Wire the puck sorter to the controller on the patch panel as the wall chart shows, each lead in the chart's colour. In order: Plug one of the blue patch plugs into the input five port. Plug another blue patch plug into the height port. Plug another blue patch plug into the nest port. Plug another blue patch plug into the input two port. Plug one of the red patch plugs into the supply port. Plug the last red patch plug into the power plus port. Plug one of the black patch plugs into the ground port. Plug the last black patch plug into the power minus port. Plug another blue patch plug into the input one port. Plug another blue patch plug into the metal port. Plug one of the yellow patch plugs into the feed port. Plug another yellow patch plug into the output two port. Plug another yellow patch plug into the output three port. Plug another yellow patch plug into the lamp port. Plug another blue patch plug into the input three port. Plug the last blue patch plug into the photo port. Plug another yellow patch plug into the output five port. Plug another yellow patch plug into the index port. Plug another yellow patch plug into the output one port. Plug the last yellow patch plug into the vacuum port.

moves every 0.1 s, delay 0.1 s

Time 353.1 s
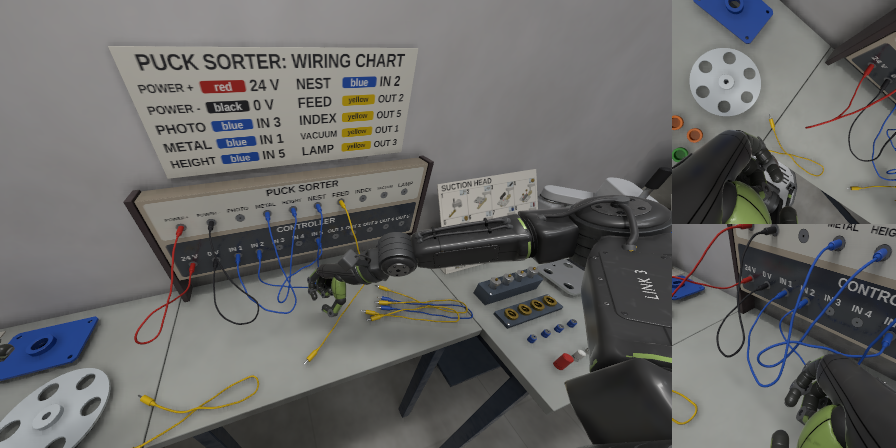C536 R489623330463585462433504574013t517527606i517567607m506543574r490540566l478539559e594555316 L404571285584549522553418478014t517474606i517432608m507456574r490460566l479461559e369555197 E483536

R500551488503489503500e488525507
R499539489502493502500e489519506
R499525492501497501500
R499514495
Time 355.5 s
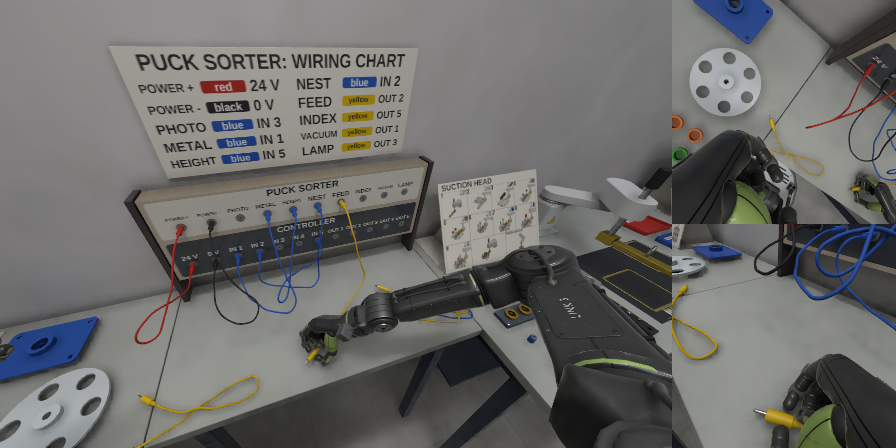C536 R485653321466585459424500565005t518532607i518560608m506543574r490540566l478539559e586576318 L404571285585549522553418478014t517474606i517432608m507456574r490460566l479461559e369555197 E483536

R502499499t499503500i500495500
R502495499t499503500i500495500
R501490499t500502499i500497499
R500484500t501509495i502491495m500500497r500500497l501500498
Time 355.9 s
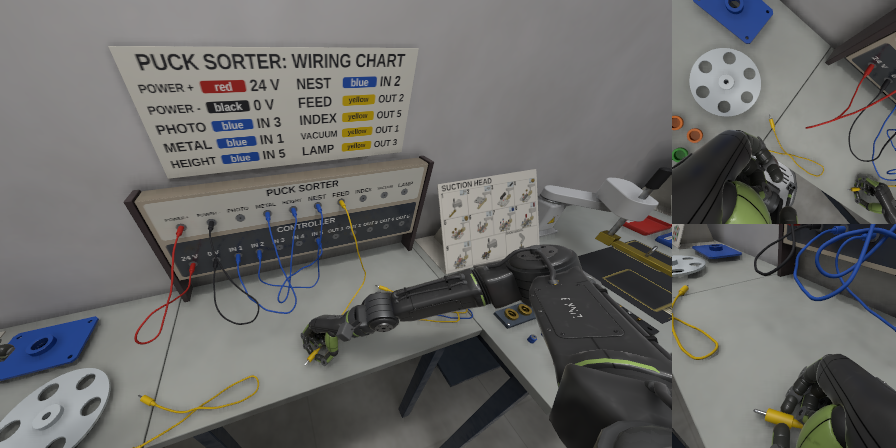C536 R485651321466585459424501565002t517533607i518557609m506543574r490540566l478539559e587575318 L404571285585549522553418478014t517474606i517432608m507456574r490460566l479461559e369555197 E483536

R501481499t501511494i502489494
R501487499t501508496i502492496m500500497r500500497l501500497
Rt501508496m500500497r500500497
Rm500500497r500500497l500500498
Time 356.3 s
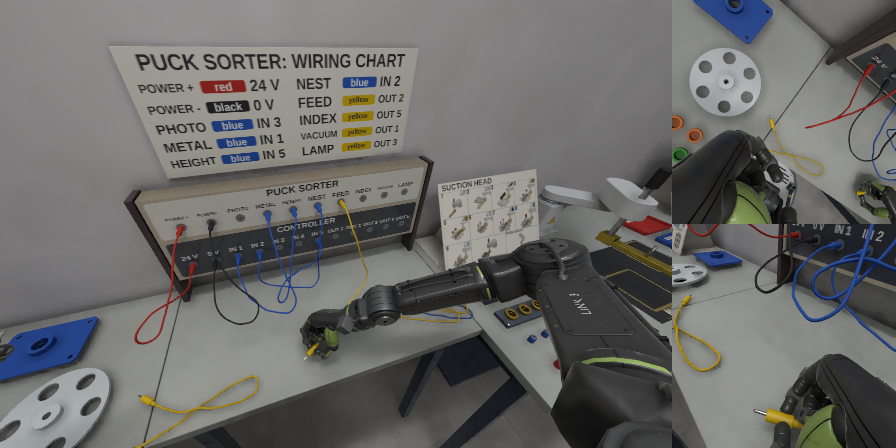C536 R485647321466585459424501565000t518534606i520556608m506543570r490540562l479539556e588573318 L404571285585549522553418478014t517474606i517432608m507456574r490460566l479461559e369555197 E483536

Rm500500497r500500497l500500498
hold
Ri500492495m500500497r500500497l500501498
R501498499
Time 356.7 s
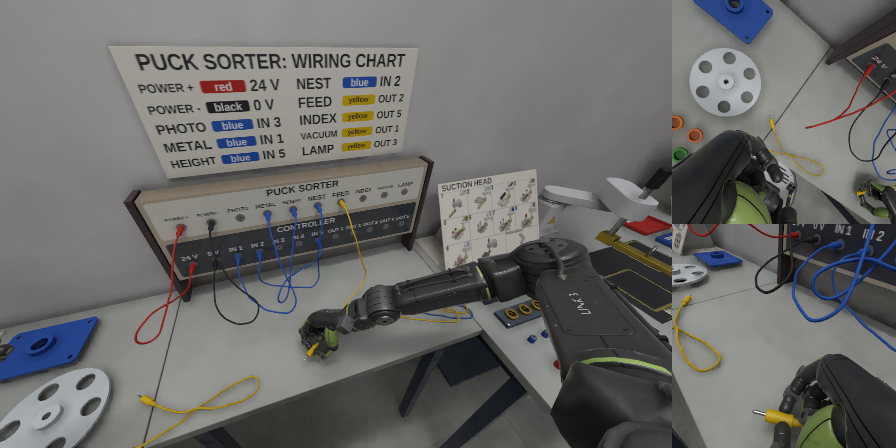C536 R485647321466585459424501565000t518534606i520556608m506544568r490540560l479540554e588573318 L404571285585549522553418478014t517474606i517432608m507456574r490460566l479461559e369555197 E483536

R502492499m500500497r500501497l500501498
R502483501500502500500
R502469503499505499500m500501498l500501498
R501456505498508498500m500501498r499501499e511482497
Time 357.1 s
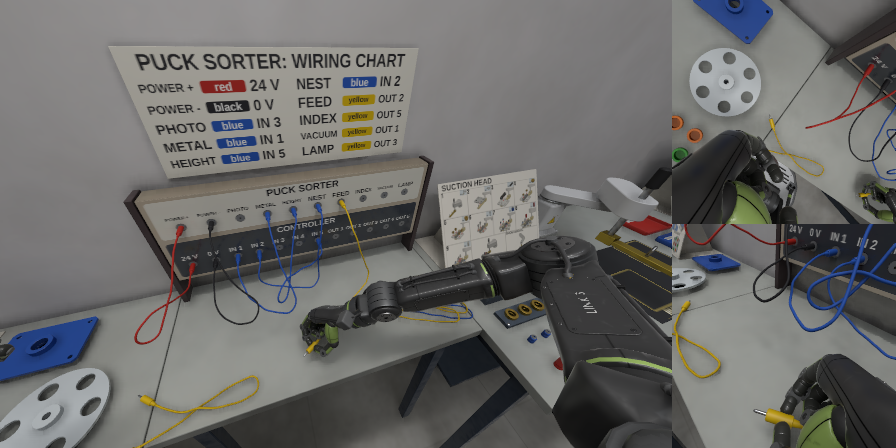C536 R485640321465585460427502568000t518534606i519556608m506544565r490541557l478541552e590570317 L404571285585549522553418478014t517474606i517432608m507456574r490460566l479461559e369555197 E483536

R501445508497513497500t501509495i502491495l500501499e509476498
R502439510496517497500t501511494i502490494m500501499r500502499e507473498
R502437510495518497500t501512493i502488493e505471499
R501437511495518496500t501514493i503487492r500502499
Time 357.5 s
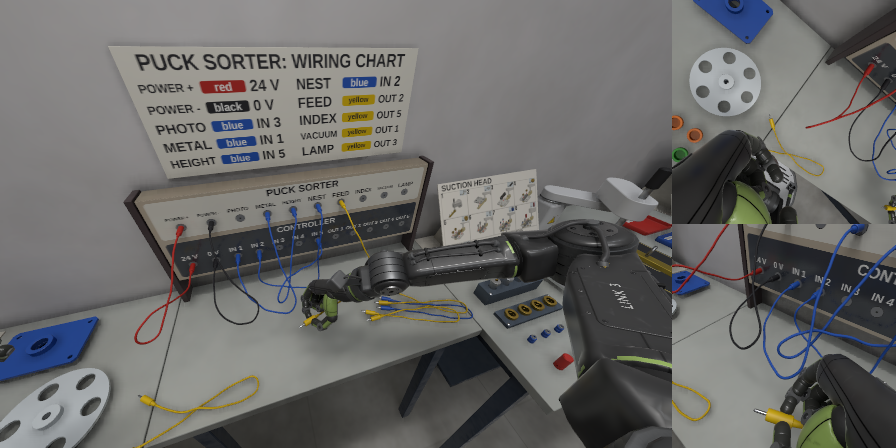C536 R485615326460584464444508582001t518535606i519556608m506545563r490542556l478542551e594559316 L404571285585549522553418478014t517474606i517432608m507456574r490460566l479461559e369555197 E483536

R502439513494519496500t502516491i503485490
R505443515493521497500t502517490i502484489
R514454521492524498500
R525465526491528498500e508480492
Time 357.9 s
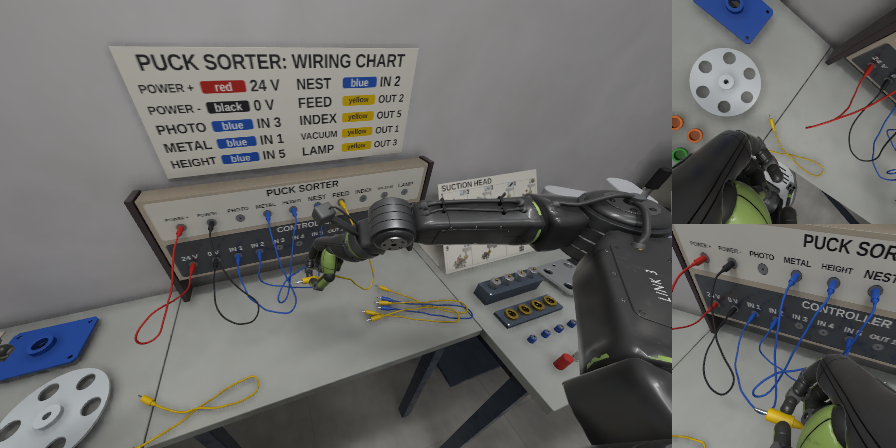C536 R487592333453583470473519594001t518535606i519556608m506545563r490543556l478542551e594548316 L404571285585549522553418478014t517474606i517432608m507456574r490460566l479461559e370555197 E483536

R537476531489532498500e513486489
R545483534488535500500e515493487
R547487535488536501500e516496487
R546489534489536502500e515498488
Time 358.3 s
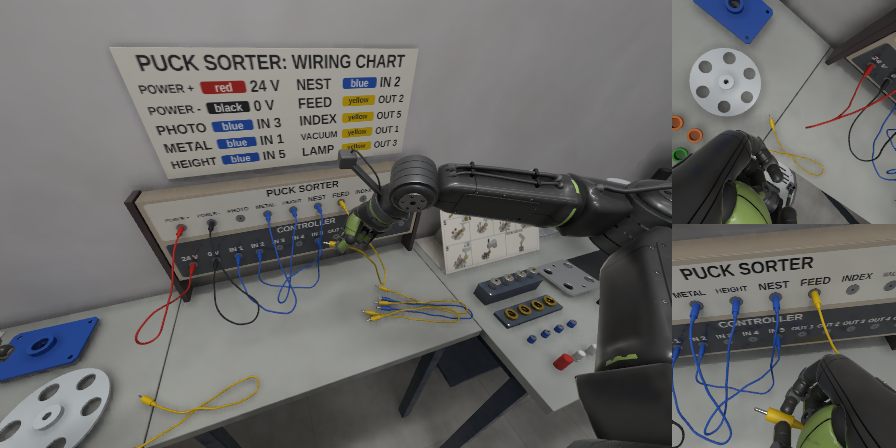C536 R504583348441579483521536591001t518535606i519556608m506545563r490543556l478542551e600544310 L404571285585549522553418478014t517474606i517432608m507456574r490460566l479461559e369555197 E483536

R543491533490535504500e510499491
R538498531490534505500
R527514527492531506500t501515491i503485490
R516531524493528506500t501516491i503484490
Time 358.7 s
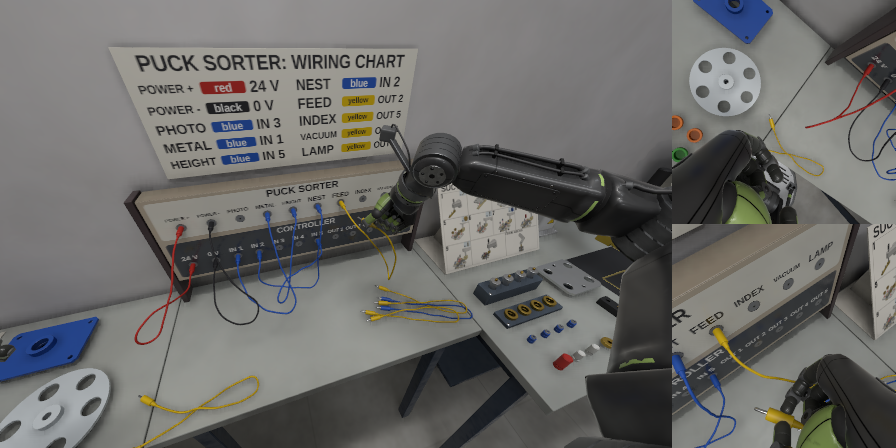C536 R519584363432573504558550564001t518535606i519556608m506545563r490543556l478542551e604545307 L404571285584549522553418478014t517474606i517432608m507456574r490460566l479461559e369555197 E483536

R506547520494525506500t502517490i504484489
R501555518496524506500t501513493i502487492m500500499e488515512
R498558519497522506500e485516514
R496554520498520506500t502515491i503485490
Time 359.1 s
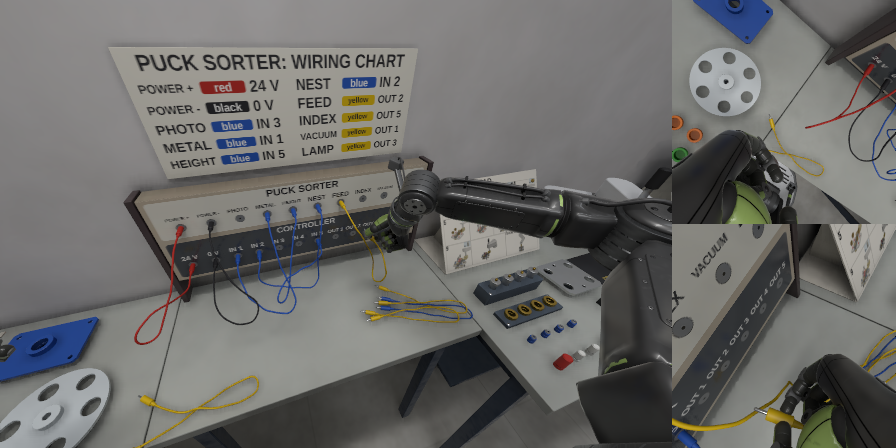C536 R520606372430568523571560537001t517535606i519556608m506545562r490543556l478542551e600552312 L404571285584549522553418478014t517474606i517432608m507456574r490460566l479461559e369555197 E483536

R494543523498516504500t502517490i503484489
R492530525499511503500m500500501
R490515526
R490507524
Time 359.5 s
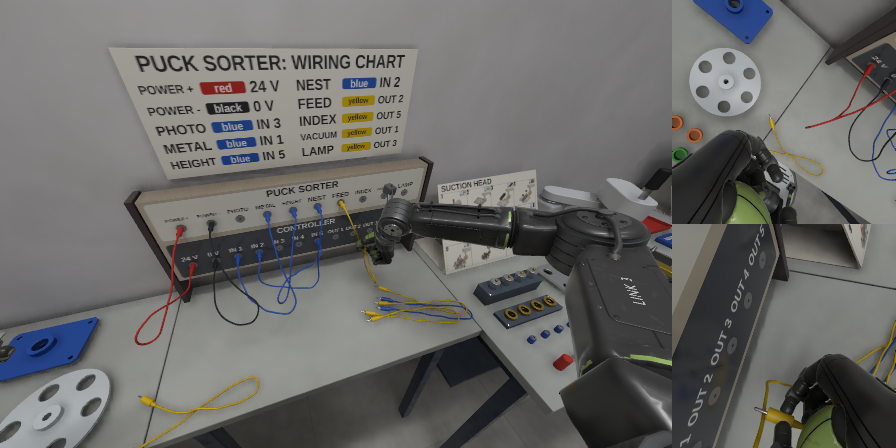C536 R517620384432565534573564523000t517535606i519556608m506545563r490543556l478542551e591558318 L404571284584549522553418478014t517474606i517432608m507456574r490460566l479461559e369554196 E483536

R492502518
R495500511t501513493i503487492m500500499
Rt501508496i502491495l500500499
R501499500t501507496i502492495
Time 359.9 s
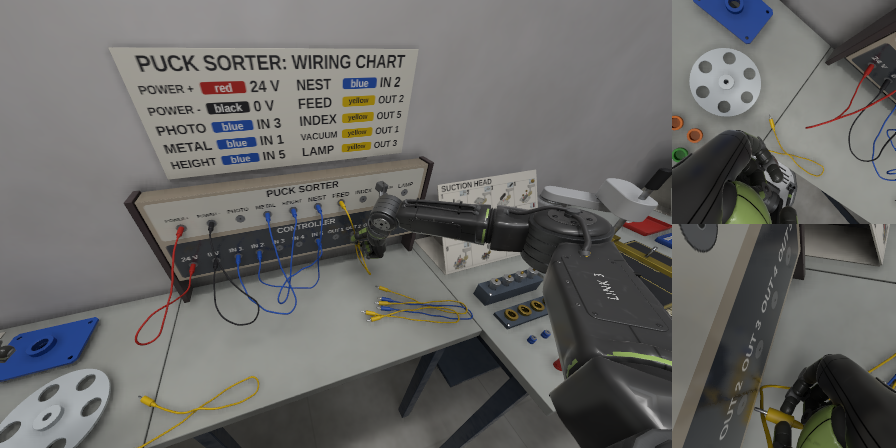C536 R514621389432565533573564524001t517535606i519556608m506545562r490543556l478542551e586559320 L404571284584549522553418478014t517474606i517432608m507456574r490460566l479461559e370554196 E483536

hold
hold
hold
R501500502
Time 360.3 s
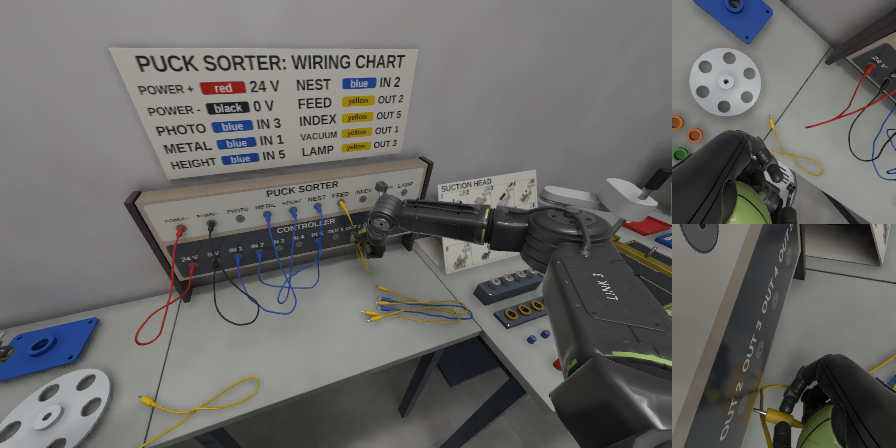C536 R514621389432565534573564524001t517535606i520556608m506545562r490543556l478542550e586559320 L404571284584549522553418478014t517474606i517432608m507456574r490460566l479461559e369554196 E483536

R500500504e495496503
R500500505e494497503
R500498505
R500499504
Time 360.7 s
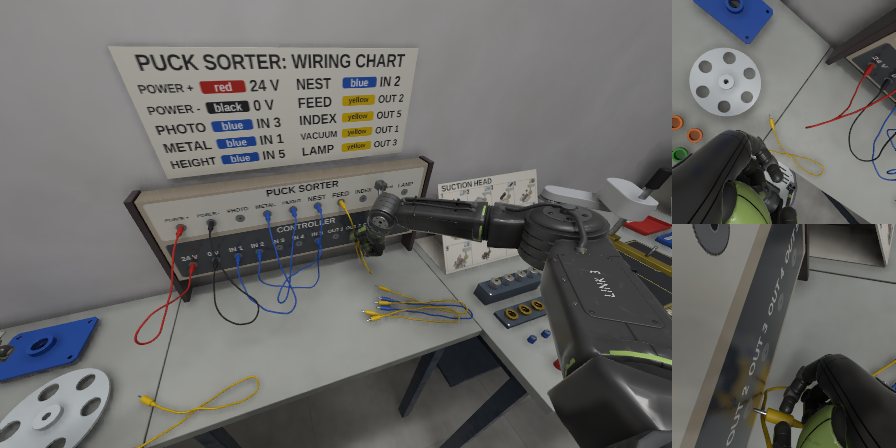C536 R514621392432565534573564524001t517535606i520556608m506545562r490543556l478542550e585558321 L404571284585549522553418478014t517474606i517432608m507456574r490460566l479461559e369554196 E483536

R499499504500501500500
R500497504499502500500
R501494504498503500500
R501494504498503499500t502509495i501490494m500500501l501500501
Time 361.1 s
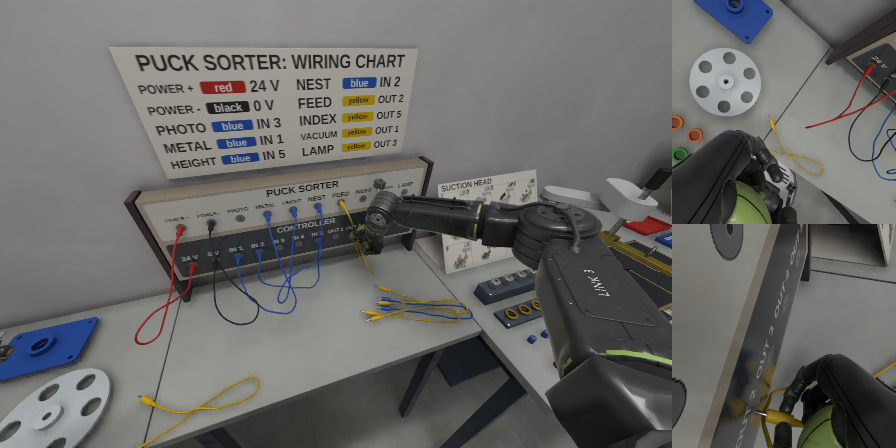C536 R514621393433566534574564521001t516535606i520556608m506545562r490543556l478542550e583558322 L404571284584549522553418478014t517474606i517432608m507456574r490460566l479461559e369554197 E483536

R500495504t502511494i501489493
R500496504500501500500t503513493i502487492
Rt503515492i502485491
Rt503517490i502483489
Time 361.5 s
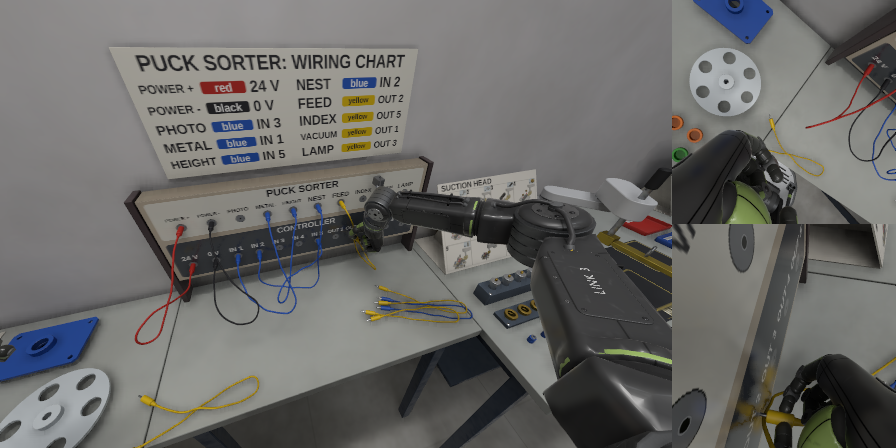C536 R513620394434567534574564518001t516535606i519556608m506545563r490543556l478542551e581558323 L404571285585549522553418478014t517474606i517432608m507456574r490460566l479461559e369555197 E483536

Rt504518490
hold
R500497503499501500500
R498497506
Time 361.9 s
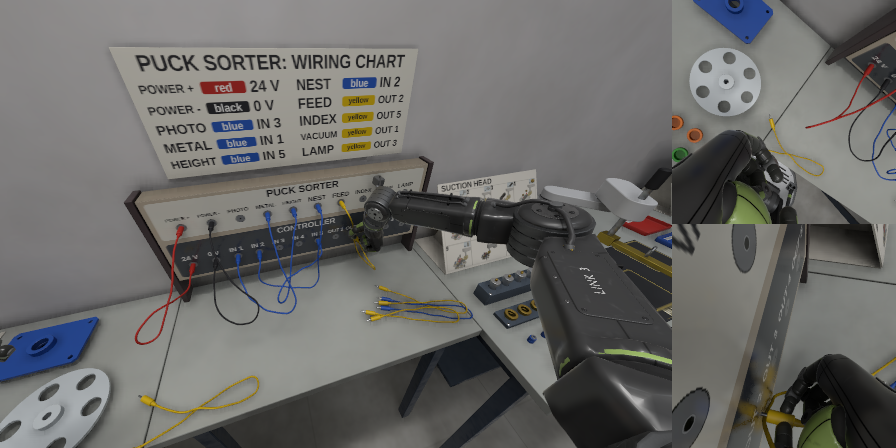C536 R513620395434567534575564518001t516535606i519556608m506545563r490543556l478542551e581558323 L404571285585549522553418478014t517474606i517432608m507456574r490460566l479461559e369555197 E483536

R498496509500501500500
R498495509
R498497509
R497498509
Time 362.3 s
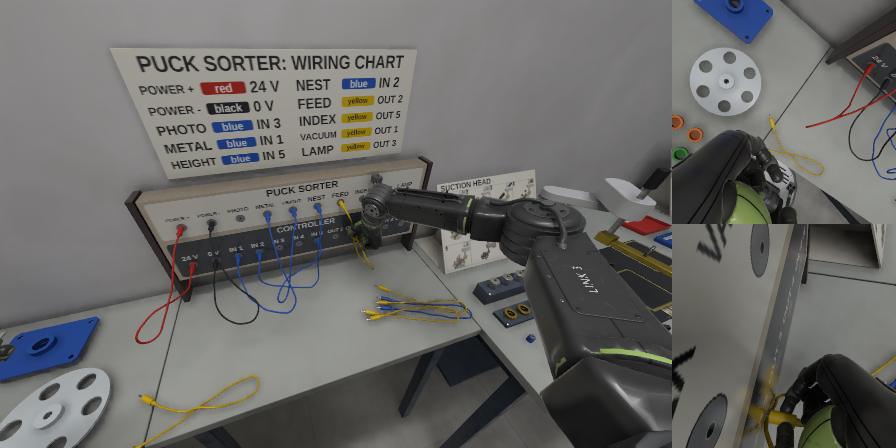C536 R512620397435568534575564516000t514536606i519556608m506545563r490543556l478542551e578558325 L404571285584549522553418477014t517474606i517432608m507456574r490460566l479461559e369555198 E483536

R498498509
R500498509
R499497509
R498496510
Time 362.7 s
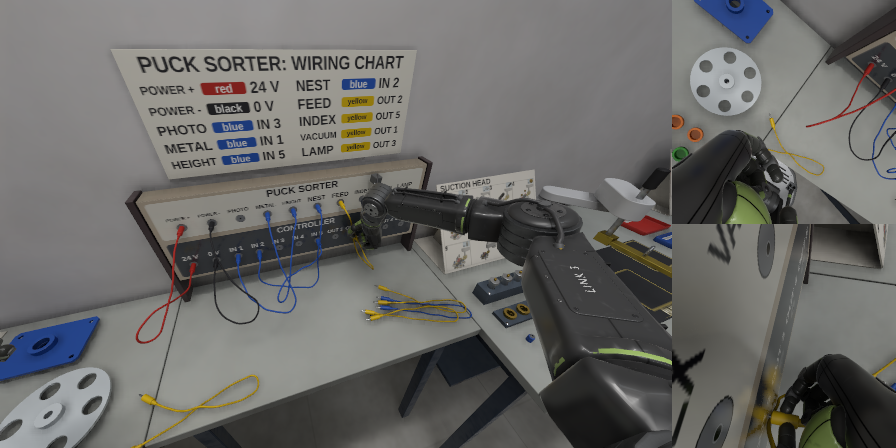C536 R512620398435568534575564516000t513536605i519556608m506545563r490543556l478542551e578558325 L404571285584549522553418477014t517474606i517432608m507456574r490460566l479461559e369555198 E483536

hold
R498497509
R499498504
R501497500
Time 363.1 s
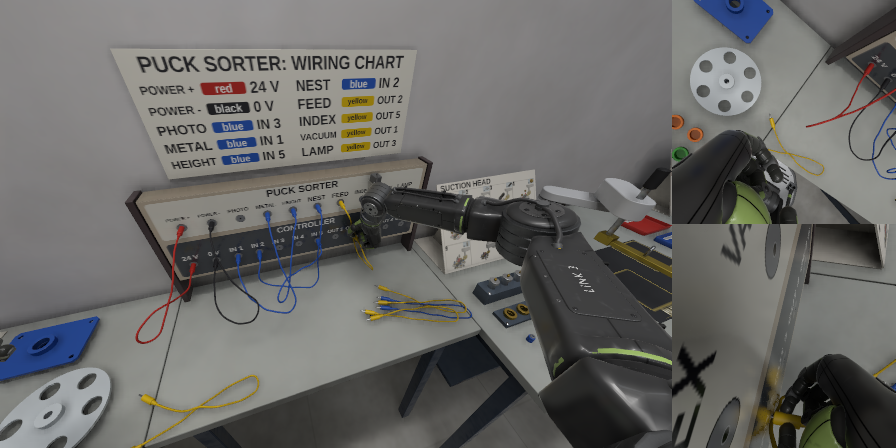C536 R512620398435567535575564516000t513536605i519556608m506545563r490543556l478542551e578558325 L404571285584549522553418477014t517474606i517432608m507456574r490460566l479461559e369555198 E483536

hold
hold
R500497501
hold
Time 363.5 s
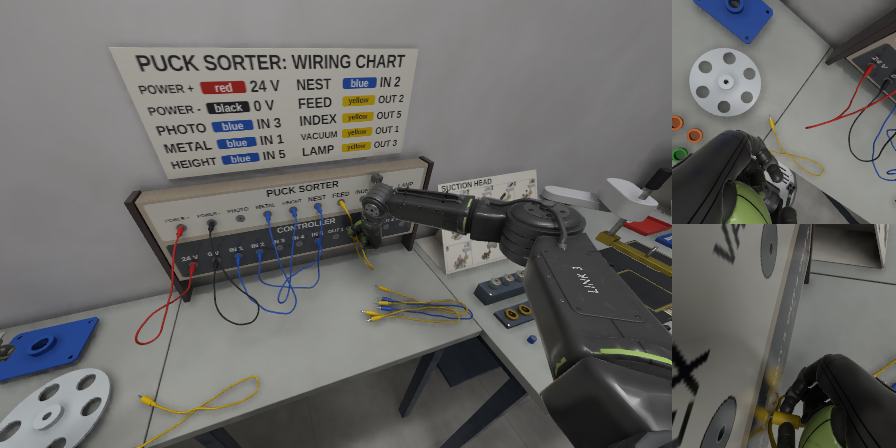C536 R513620397435567535575564516000t514536605i519556609m506545563r490543556l478542551e579558324 L404571285585549522553418478014t517474606i517432608m507456574r490460566l479461559e369555197 E483536

hold
R500498502
R499497504
R498496506
R497496508
R497497509
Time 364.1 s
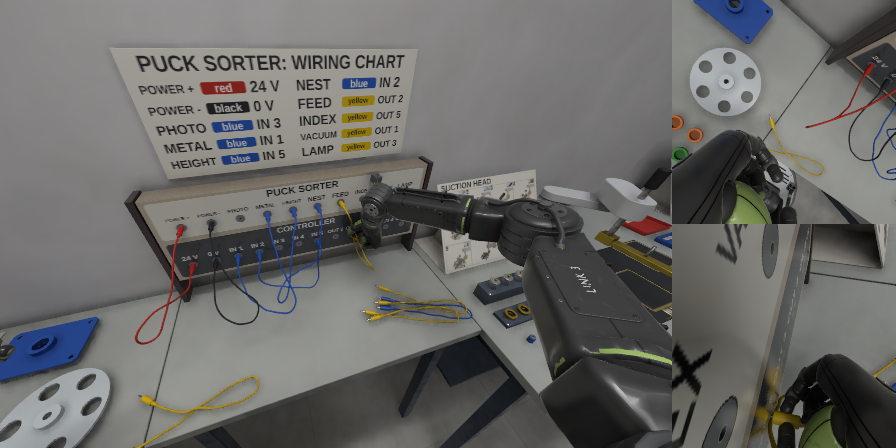C536 R512620397435568534575564516000t513536605i519556608m506545563r490543556l478542551e577559325 L404571285584549522553418477014t517474606i517432608m507456574r490460566l479461559e369555198 E483536

R496499509
R497499509
R499498510
R499497511
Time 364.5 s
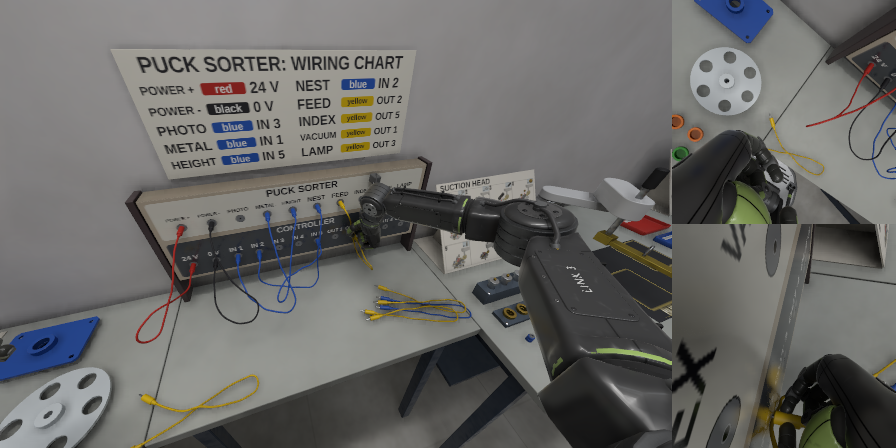C536 R512620398435568534575564516000t513536605i519556608m506545563r490543556l478542551e577559326 L404571285584549522553418477014t517474606i517432608m507456574r490460566l479461559e369555198 E483536

R497496511
R496496511
R496498510
R497498511
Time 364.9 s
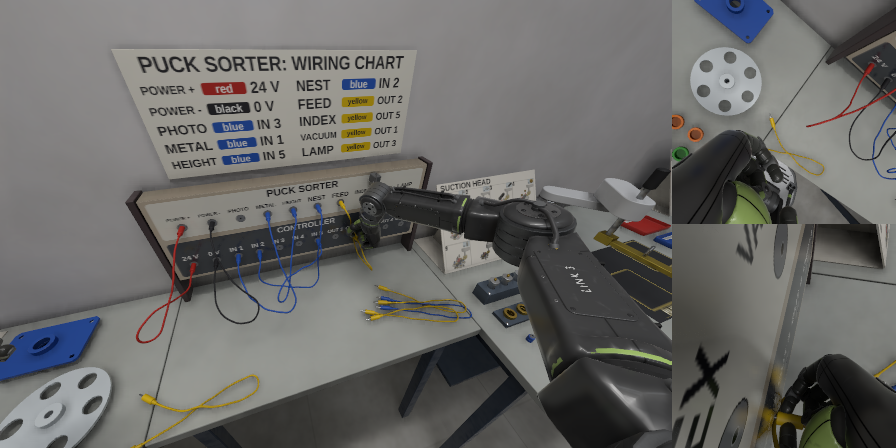C536 R512620399435568534575564516000t512536605i519556608m506545563r490543556l478542551e576559326 L404571285584549522553418477014t517474606i517432608m507456574r490460566l479461559e369555198 E483536

R499498511
R498497511
R497497509
R498497504
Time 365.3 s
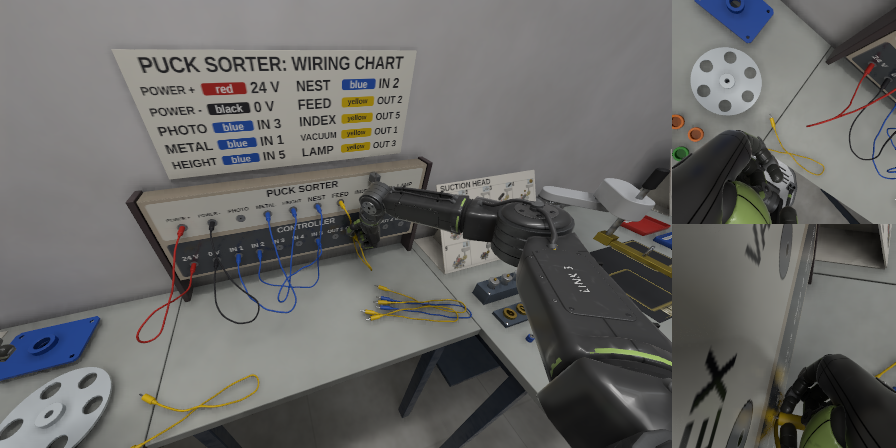C536 R512620400435568534575564516000t512536605i519556608m506545563r490543556l478542551e576559326 L404571285584549522553418477014t517474606i517432608m507456574r490460566l479461559e369555198 E483536

R500498499
R500498499
hold
hold
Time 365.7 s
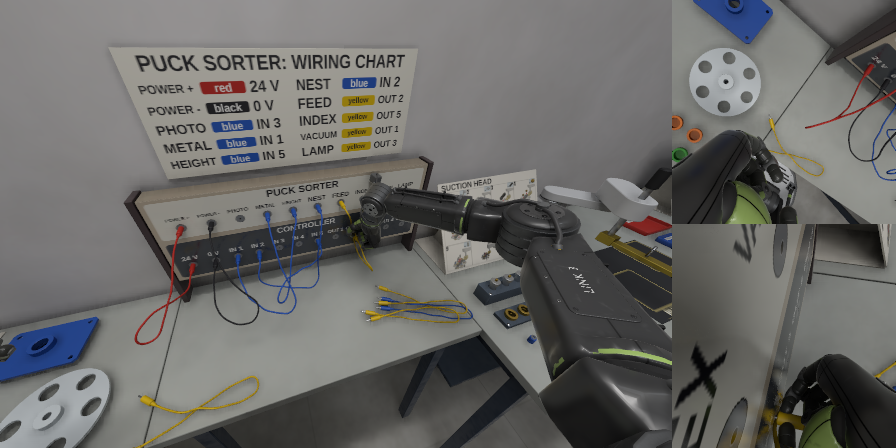C536 R512620397435567535575564516000t513536605i519556608m506545563r490543556l478542551e578559324 L404571285584549522553418478014t517474606i517432608m507456574r490460566l479461559e369555197 E483536

hold
Rt505511495i502489492m500499502r500499502l500499501
Rt505500500i500501497m500498507r500498506l501498505
Rt504493501i499510499m500500508r500496507
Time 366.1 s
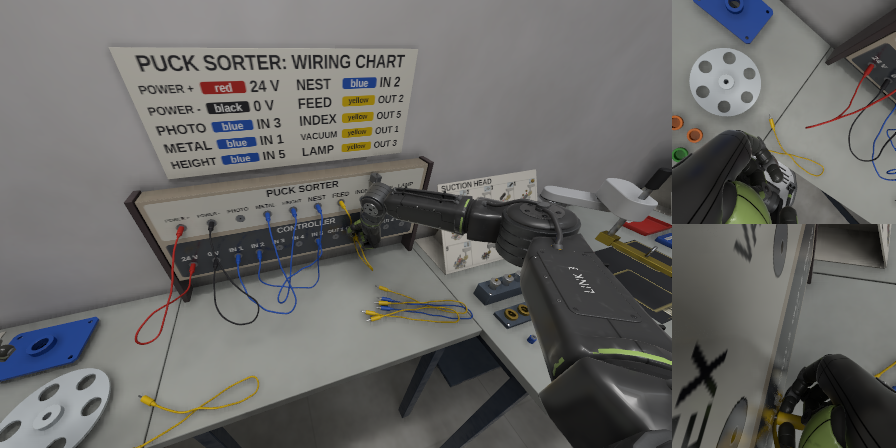C536 R512620398435567535575564517000t514536605i520557608m506544565r490542558l478541552e578559324 L404571285584549522553418478014t517474606i517432608m507456574r490460566l479461559e369555197 E483536

Rt503491502i498511500m500501507r500498507l501498507
Rt502491502i498510501m500500503r500499505
Rt501492501i498504500m500500503r500500502
R500498498t502493500i499500500m500500503r500500502
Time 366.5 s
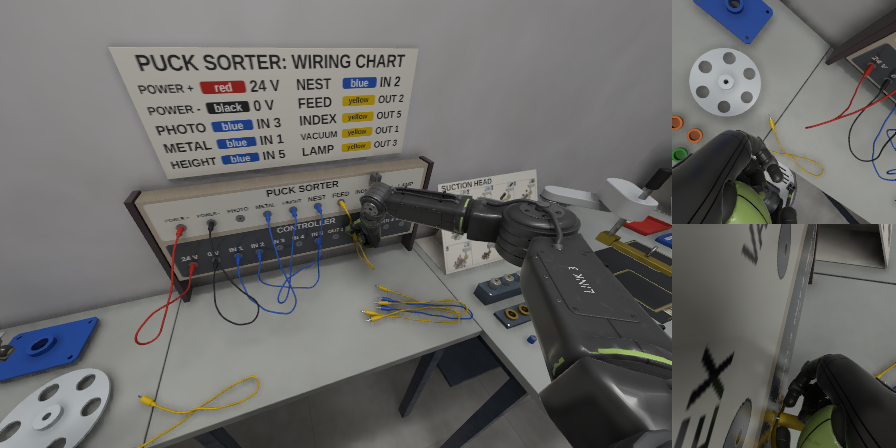C536 R512620398435567535575564517013t517528606i518568608m506544571r490540565l479539559e578559324 L404571284584549522553418478014t517474606i517432608m507456574r490460566l479461559e369554196 E483536

Rt502494500i500499500m500500504r500500501
R501500496501499500500t501496500m499500504
R503502493502497501500i500501500e507498498
R503504491503496501500t499500500m499500503
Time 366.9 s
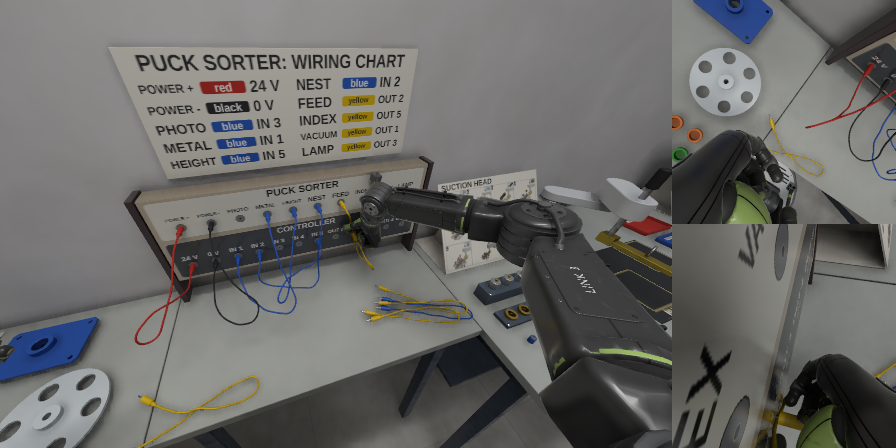C536 R512619397434567535575564518019t518522606i517567608m506544574r490540566l479539559e580558323 L404571284585549522553418478014t517474606i517432608m507456574r490460566l479461559e370554196 E483536

R503503492503497501500t499503500
Rm500500501
R501500497
Rm501500499
